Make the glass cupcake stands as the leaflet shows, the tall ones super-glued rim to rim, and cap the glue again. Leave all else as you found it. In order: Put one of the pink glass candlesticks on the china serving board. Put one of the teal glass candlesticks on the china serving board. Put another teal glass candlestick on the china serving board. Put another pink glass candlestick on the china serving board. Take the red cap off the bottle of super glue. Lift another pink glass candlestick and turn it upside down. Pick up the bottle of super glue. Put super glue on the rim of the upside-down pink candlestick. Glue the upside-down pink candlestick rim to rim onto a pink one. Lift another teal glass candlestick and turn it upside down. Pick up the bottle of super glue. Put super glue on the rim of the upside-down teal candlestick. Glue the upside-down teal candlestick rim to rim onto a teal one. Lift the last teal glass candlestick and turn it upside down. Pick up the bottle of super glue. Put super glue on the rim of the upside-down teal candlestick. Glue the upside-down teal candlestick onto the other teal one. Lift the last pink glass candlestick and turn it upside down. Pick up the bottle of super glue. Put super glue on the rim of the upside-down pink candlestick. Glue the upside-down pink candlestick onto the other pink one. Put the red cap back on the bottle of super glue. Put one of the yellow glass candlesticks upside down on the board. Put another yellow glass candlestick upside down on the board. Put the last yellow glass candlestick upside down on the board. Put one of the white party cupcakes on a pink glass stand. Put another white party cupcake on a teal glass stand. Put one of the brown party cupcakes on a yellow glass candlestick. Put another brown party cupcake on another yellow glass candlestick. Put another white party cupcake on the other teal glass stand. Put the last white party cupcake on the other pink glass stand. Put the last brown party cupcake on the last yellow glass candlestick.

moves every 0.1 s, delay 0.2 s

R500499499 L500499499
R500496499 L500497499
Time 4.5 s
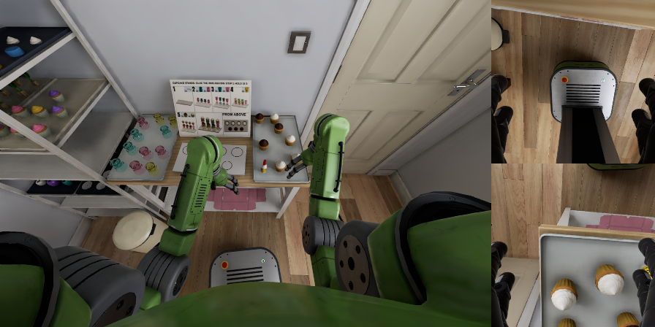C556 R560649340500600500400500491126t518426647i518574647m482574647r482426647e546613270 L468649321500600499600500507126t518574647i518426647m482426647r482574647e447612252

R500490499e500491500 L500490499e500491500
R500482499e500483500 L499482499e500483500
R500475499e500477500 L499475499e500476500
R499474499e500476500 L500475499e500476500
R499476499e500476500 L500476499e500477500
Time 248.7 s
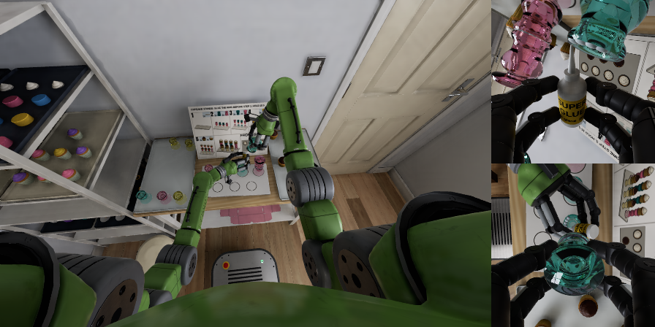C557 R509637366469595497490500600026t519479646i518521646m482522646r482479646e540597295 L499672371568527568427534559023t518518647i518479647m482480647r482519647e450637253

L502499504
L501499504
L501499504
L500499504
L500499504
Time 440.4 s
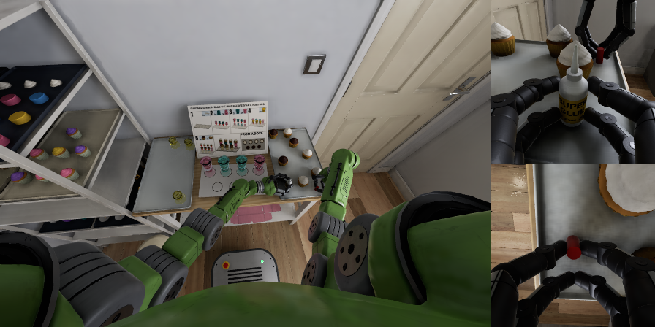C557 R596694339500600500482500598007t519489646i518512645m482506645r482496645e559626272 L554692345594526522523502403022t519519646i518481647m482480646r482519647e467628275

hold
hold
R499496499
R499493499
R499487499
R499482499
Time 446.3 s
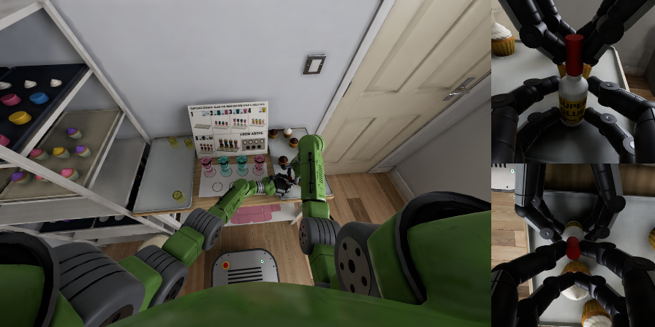C557 R559678344500600500482500598007t519489645i518512645m482506645r482496645e549619268 L555692345594526522523501403022t519519646i518481647m482480646r482519647e467628276

R499499499
hold
hold
hold
hold
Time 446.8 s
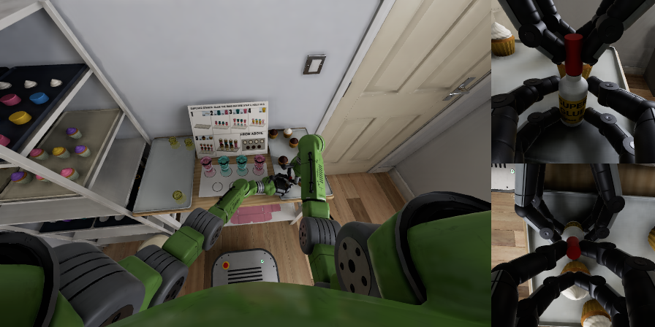C557 R559678344499600500482500598007t519489645i518512645m482506645r482496645e549619268 L555692345594526522523501403022t519519646i518481647m482480646r482519647e467628276

hold
R499501499
R499504499
R499505498
R500505498
R500505498
R499506498 Lt499497499i501507498
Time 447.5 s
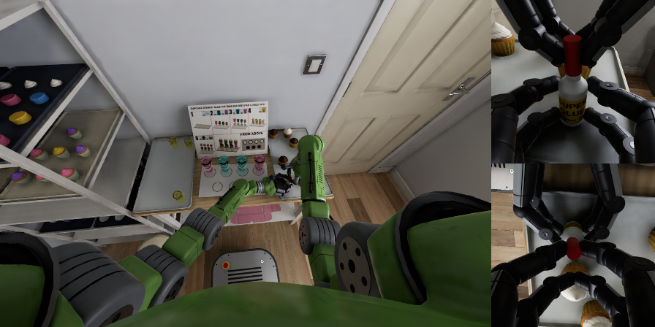C557 R559678344499600500482500598007t519489645i518512645m482506645r482496645e549619268 L555692345594526522523501403022t519519646i518481647m482480646r482519647e467628276

hold
R499506498
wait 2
R499507498
hold
R499506498
hold
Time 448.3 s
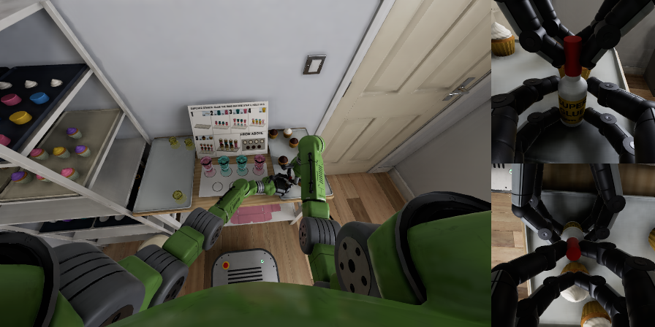C556 R559679344499600500482499598007t519489645i518512645m482506645r482496645e550619269 L555692345594526522523501403023t518519646i518480647m482480646r482519647e467628276

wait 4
R499504497
R498501497
R499499498
R499498499
R499497499
hold
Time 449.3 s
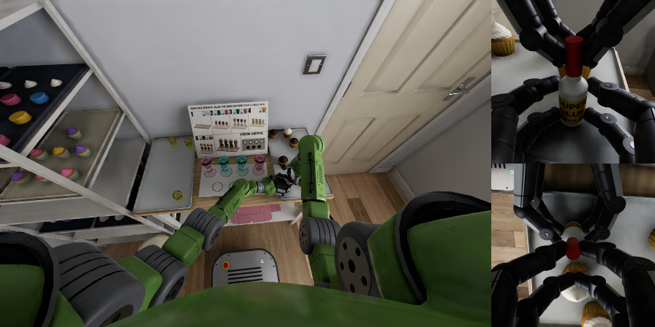C557 R559678344499600500482500598007t519489645i518512645m482506645r482496645e549619268 L555692345594526522523501403022t518519646i518481647m482480646r482519647e467628276

R499497499
hold
hold
hold
hold
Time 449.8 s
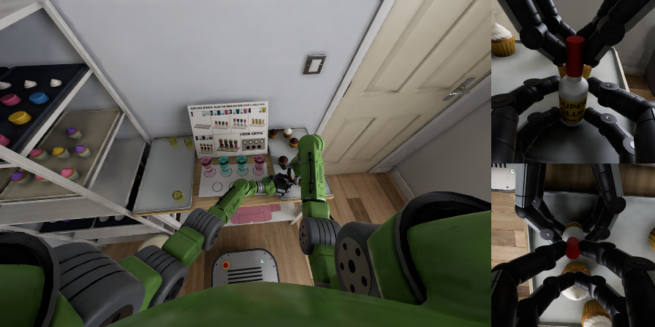C557 R558678344500600500482500598007t519489646i518512645m482506645r482496645e549619268 L555691345594526522523501403022t518519646i518481647m482480646r482519647e467628275

hold
hold
L499500499
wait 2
R499499499
R499500498
hold
R499500499
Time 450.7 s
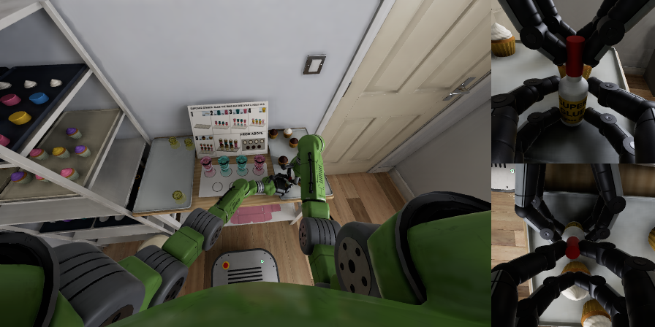C557 R558678343500600500482500598007t519489646i518512645m482506645r482496645e549619268 L554692345594526522523501403022t518519646i518481647m482480646r482519647e467628275

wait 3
Rt500508497i500489496m500489495r500511495
Rt500499500i500499500m500499500r500501500
Ri500501500m500501500r500499500
Rt500499500i500502500m500501500r500499500
Rt500499499i500502499m500502499r500498499
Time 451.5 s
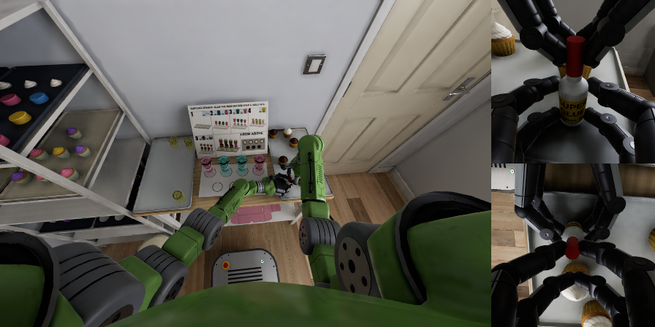C557 R558678344499600500482500598010t519487646i518512646m482507646r482495646e549619268 L554692345594526522523501403022t518519646i518481647m482480646r482519647e467628276

Rt500498500i500503500r500498500
Rt500490500i500509500m500512500r500487500
Rt500491501i500508501m500512501r500486501
Rt500495500i500505501m500511501
hold
Rt500501500r500497500
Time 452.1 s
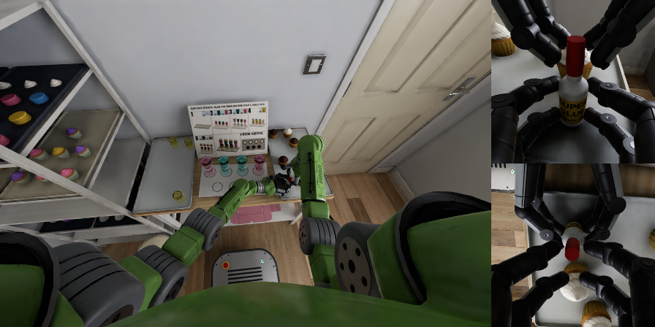C557 R558678344499600500482500598027t519478646i518521646m482518646r482483646e549619268 L554692345594526522523501403022t518519646i518481647m482480646r482519647e467628275

hold
hold
Lt500499500i500504499m499503499r500497499
Lt500499500i500501500m500501500r500499500
Lt500501500i500499500m500499500r500501500
Lt500502500i500498500m500498500r500502500
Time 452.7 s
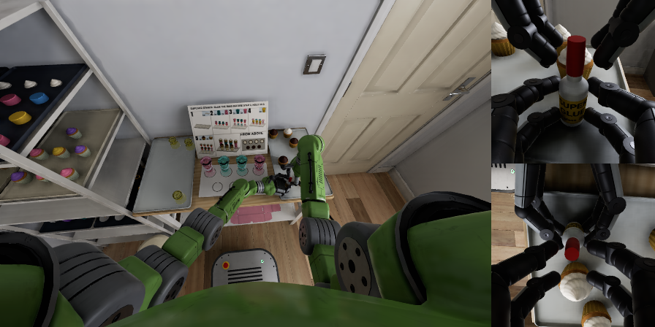C557 R558678344499600500482500598027t519478646i518522646m482522646r482478647e549619268 L554692345594526522523501403023t518520646i518481647m482480646r482519647e467628276

Lt500503500i500498500m500497500r500502500
Lt500503500i500497500m500497500r500503500
Lt500508500i500491500m500492500r500509500
Lt500511500i500488500m500489500r500513500
hold
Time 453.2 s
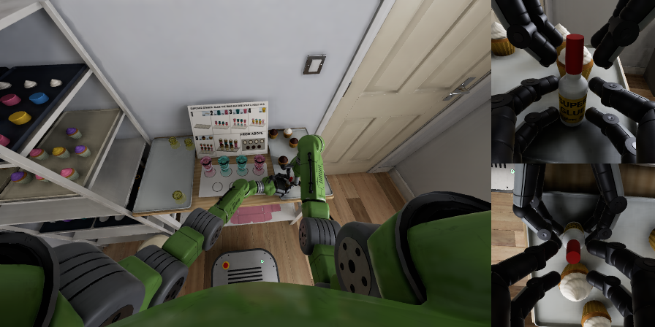C557 R558678344499600500482500598027t519478646i518522646m482522646r482478647e549619268 L554692345594526522523501403032t518524646i518476647m482476647r482523647e467628275

hold
hold
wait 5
L498499499
hold
hold
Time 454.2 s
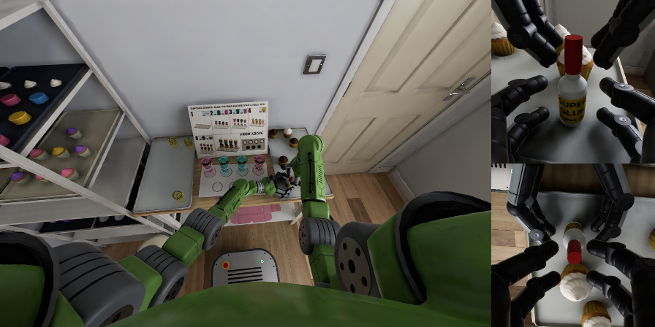C557 R558678344499600500482500598027t519478646i518522646m482522646r482478647e549619268 L554692345594526522523502403051t518534646i518467647m482466647r482534647e467628275

hold
R500498499t500494500i500506500m500506500r500494500 L499499498
R500497499t500488500i500512500m500512500r500488500 L497498498
R500494499t500484500i500517500m500516500r500484500 L493496497
R500491499t500486500i500515500m500515500r500485500 L490494497
R500488499 L488494496
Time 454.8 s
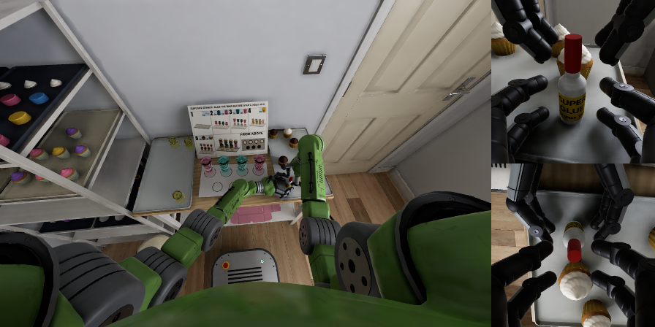C557 R559677343499600500482500598048t519468646i518531647m482531646r482469647e549618268 L553691344594526522523501403051t518534646i518467647m482466647r482534647e466628274

R499486499r500495500 L487492497
R499484500 L485490496
R499484502 L484488495500500500500
R499483504 L481487494499500501500
R498482507 L479485494499501502500
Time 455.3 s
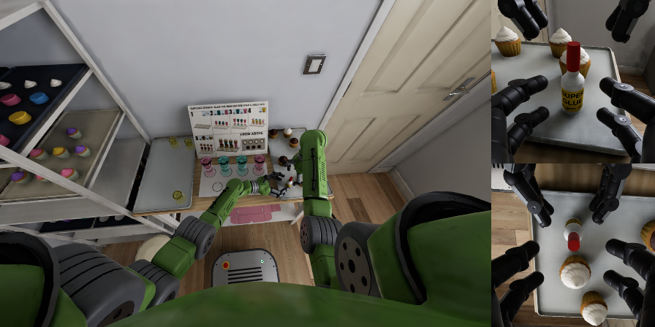C557 R559670344500600500482500598066t519459646i518541647m482541646r482459647e549615269 L546687343594527522523501403051t518534646i518467647m482466647r482534647e461628268

R498481510 L473486493500503503500
R498482511 L468487492500504504500
R496483511500500503500 L463487492499506505500
R493485508499500506500 L459488491499509507500
R489486506499501510500e502494507 L456490490499510508500e490487501
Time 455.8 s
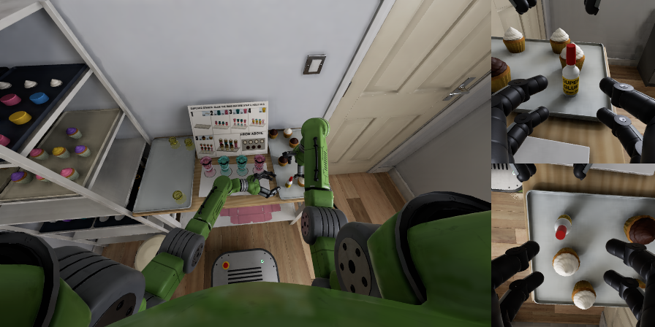C557 R558661349498600500482500598066t519459646i518541647m482541646r482459647e550610275 L531680339593533517518502402051t518534646i518466647m482466647r482534647e454625260

R486488503498501513500 L456491490499510508500
R482490502498500516500 L456491491499510508500
R480492500497500518500 L455491494499510509500
R480491500498501519500e506494507 L453491497499508509500e495495507
R480492500498501520500 L451491499500507509500
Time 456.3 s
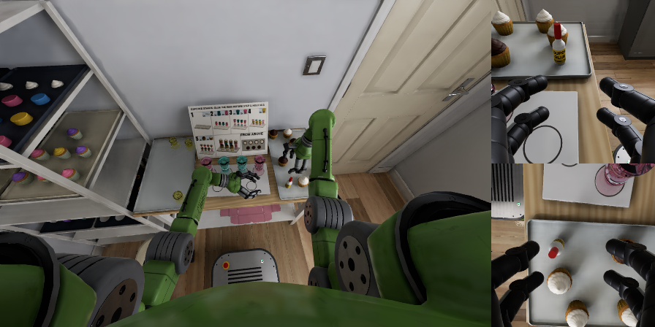C557 R549656352474596496483499598066t519459646i518541647m482541646r482459647e552606279 L508677334588547502501502400051t518534646i518466647m482466647r482534647e449620260

R479493500497501520500 L450491500500507509500
R478493501497501520500 L450490503501507509500
R479494500498501519500 L451491504501506509500
R479493500498501519500 L450492504500506510500
R479493500498501520500 L450491504501506510500
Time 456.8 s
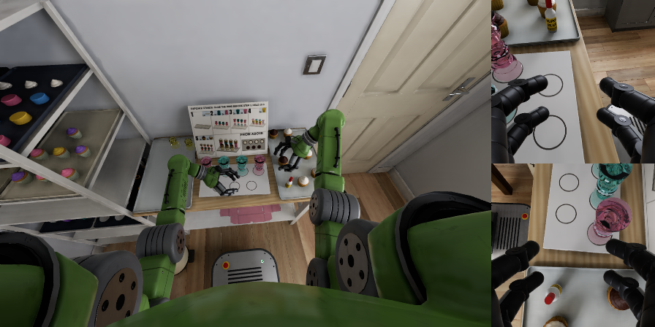C557 R537651352442581493485498599066t519459646i518541647m482541646r482459647e555603282 L482672335580560493490502400051t518534646i518466647m482466647r482534647e444616265

R478494500497501520500 L450491504501506510500
R478495499497501519500 L452492503501506510500
R477494500498501519500 L455493502502507511500
R478494500498501520500e501513504 L459495499503509512500e491487511
R479494499498501520500 L462496496504510513500
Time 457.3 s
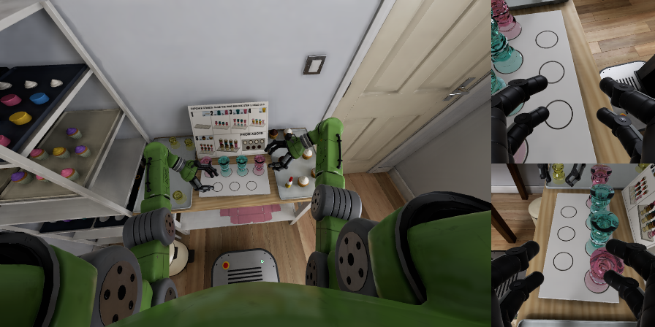C557 R525647353418556491488498599066t519459646i518541647m482541646r482459647e557604285 L456669336567573487480501402051t518534646i518466647m482466647r482534647e437609272

R480494499498501519500 L465497495504511514500
R479494499497501519500 L466497495505511515500
R478494500497501520500 L467498495504510514500
R479494500498501519500 L469499495503508514500
R481495500498501517500 L473500496502503513500
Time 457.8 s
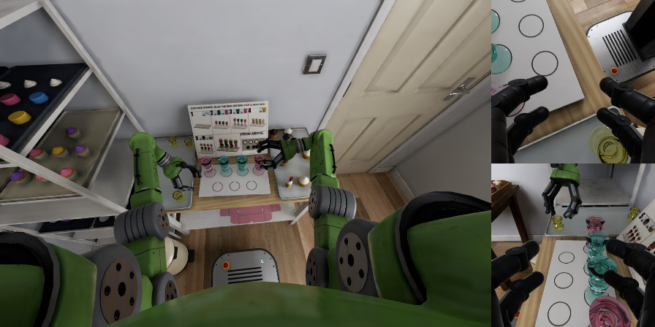C557 R513643353403523490490499599066t519459646i518541647m482541646r482459647e556608287 L436668334544588484462502407051t518534646i518466647m482466647r482534647e435606272

R483495501498501515500 L479501496501498512500
R488497500499501511500 L484502494499492512500
R493497499500501506500 L488503493498488511500
R497498498499500503500 L490504493498486510500
L490504493498486510500
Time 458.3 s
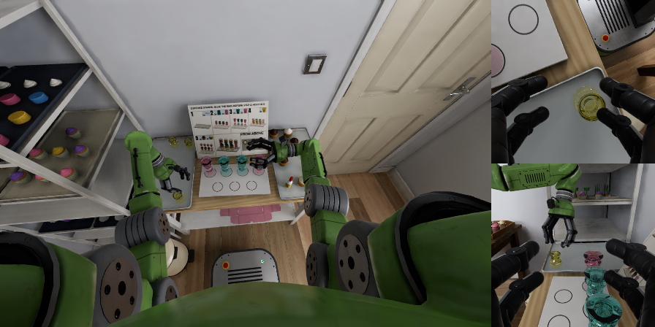C557 R505640354400501491491499600066t519459646i518541647m482541646r482459647e555611289 L425669332525596486469494405051t518534646i518466647m482466647r482534647e437608269

R500500499500500500500 L490504493498486510500
L490505494498485510500
L491506494498486510500
L492508494499488509500
Re500499501 L495510495499491506500e502510497
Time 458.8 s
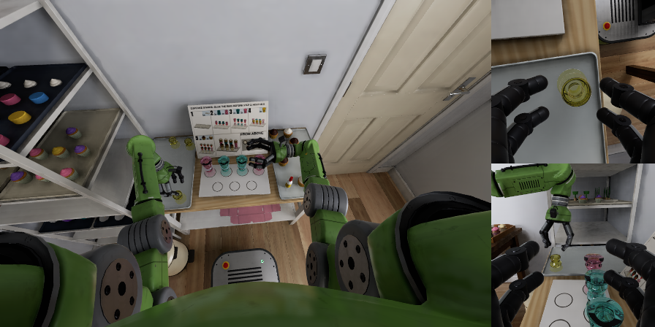C557 R505640354400500491491500600066t519459646i518541647m482541646r482459647e555611290 L418672329511598487497487401051t518534646i518466647m482466647r482534647e439610265

L496512496499494504500
L498511498
L499510499500499501500
L500508499
L500505499
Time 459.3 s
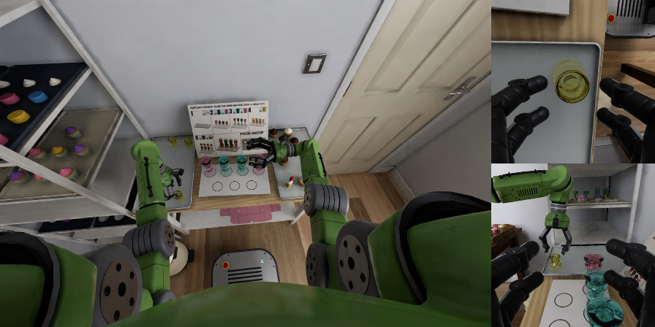C557 R503643353400500491491500600066t519459646i518541647m482541646r482459647e553614290 L415681328506599486508486401051t518534646i518466647m482466647r482534647e438617263

hold
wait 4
L501500499
R501499498
hold
hold
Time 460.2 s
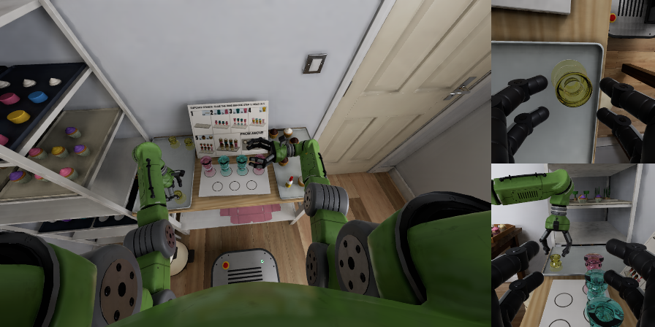C557 R504643353400500491491500600066t519459646i518541647m482541646r482459647e554614289 L415683327506599486508486401051t518534646i518466647m482466647r482534647e438618263

R500500499
hold
L500501499
R500499499 L500502499
L500505499
L500507499
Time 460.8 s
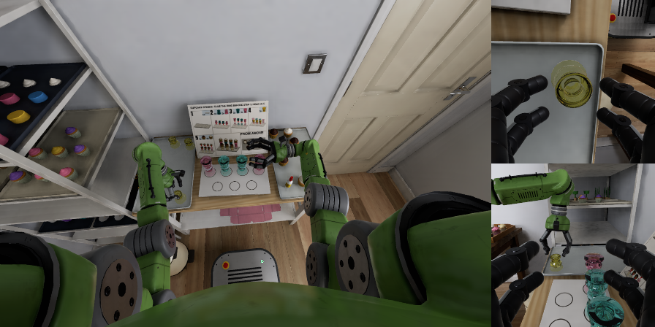C557 R504643353400500491491500600066t519459646i518541647m482541646r482459647e554614289 L415683327506599486508486401051t518534646i518466647m482466647r482534647e438618263

L501510498
L501511498
L501511498
L501509498
L501506498
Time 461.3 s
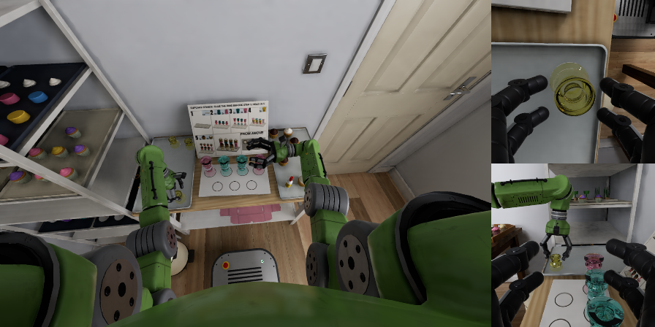C557 R504643353400500491491500600066t519459646i518541647m482541646r482459647e554614289 L415689327506599486508486401051t518534646i518466647m482466647r482534647e438620263

L501503499
hold
L500500499
hold
hold
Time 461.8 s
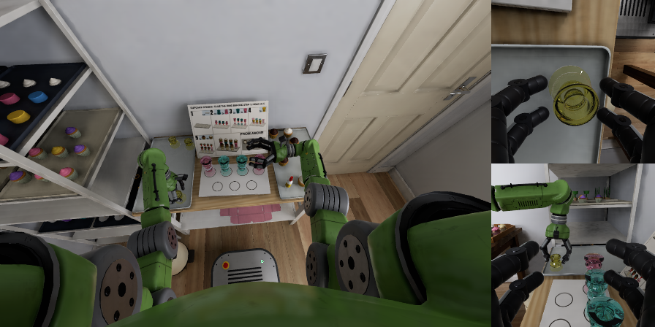C557 R504643353400500491491500600066t519459646i518541647m482541646r482459647e554614289 L415691327506599486508486401051t518534646i518466647m482466647r482534647e438621263

Lt500497500i500504499m500503500r500497499
Lt500495500i500506499m500505500r500494499
Lr500495500
Lt500495500i500505500m500505500r500495500
Lt500495500i500504500m500505500r500496500
Lt500495500i500504500m500505500r500495500
Lt500495500i500504500m500505500r500495500
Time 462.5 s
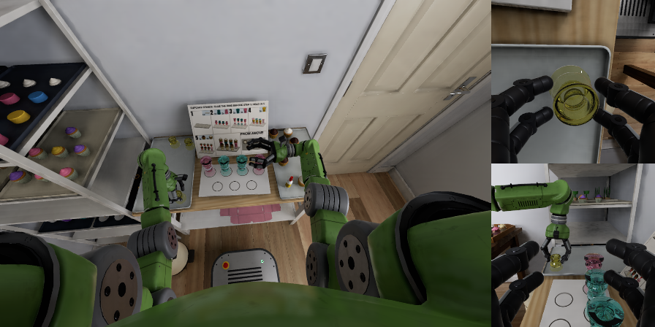C557 R504643353400500491491500600066t519459646i518541647m482541646r482459647e554614289 L415691327506599486508486401038t518527647i518473646m482472647r482528646e438621263

Lt501500500i500504500m500505500r500496500
Lt500501500i500504500m500505500r500495500
Li500504500m500505500r500495500
Li500504500m500505500
Li500504500m500505500r500495500
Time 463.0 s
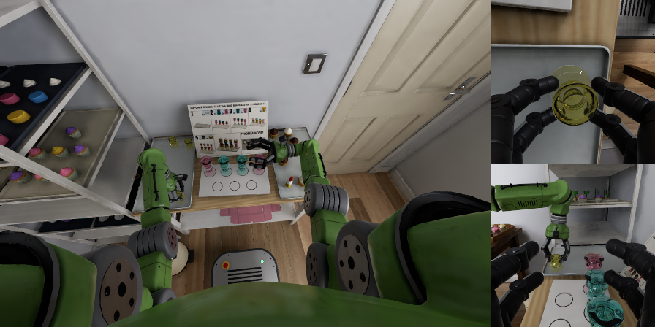C557 R504643353400500491491500600066t519459646i518541647m482541646r482459647e554614290 L415691327506599486508486401031t518525647i518479646m482480647r482522647e438621263

Li500504500m500502500r500495500
Li500504501m500500499r500494500
Li500504501r500494500
Li500505500r500493499
Li500507499r500497499
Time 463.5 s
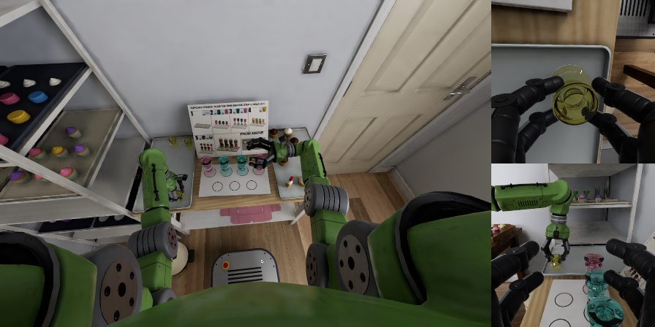C557 R504643353400500491491500600066t519459646i518541647m482541646r482459647e554614289 L415691327506599487508486401027t518526647i518483647m482481646r482519648e438621263

Li500508499m500499501
hold
Li500508499
Li500509499
Li500510498
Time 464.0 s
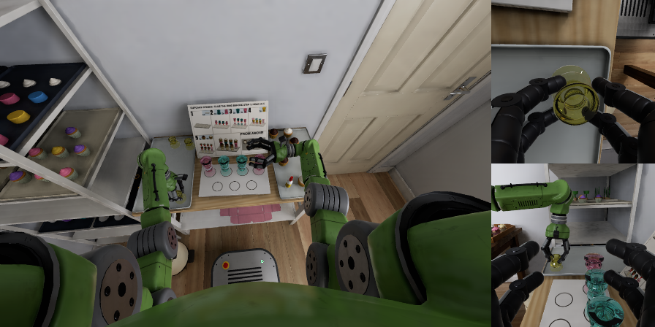C557 R504643353400500491491500600066t519459646i518541647m482541646r482459647e554614289 L415691327506599487508486401025t518526647i518485648m482480647r482519648e438621263

L500498499i500510498
L500495499t500494498i500512494m500509497r500488496
L500490501t500489497i500519491m500516494r500481493
L500485503t500487496i500522489m500518493r500478491
L499480503t500492498i500519491m500512496r500481493
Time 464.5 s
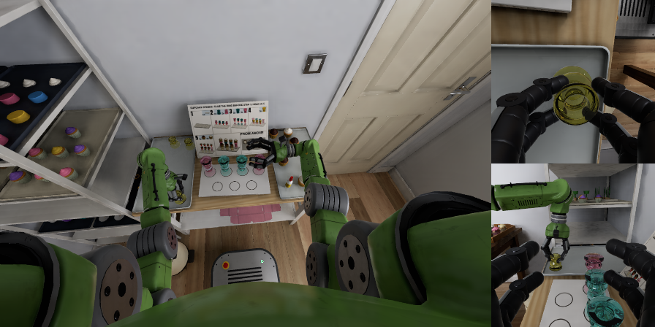C557 R504643353400500491491500600066t519459646i518541647m482541646r482459647e554614289 L416689327506599487508486401020t518524646i518488648m482483646r482520648e438620263

L499477504t500492498m500513495r500480492
L500476504500501499500t500491497i500521490m500515494r500479491
L502476505501501497500t500489497i500523489m500517493r500476490
L504477506502503494500t500489496i500524488m500518492
L506478508502504491500
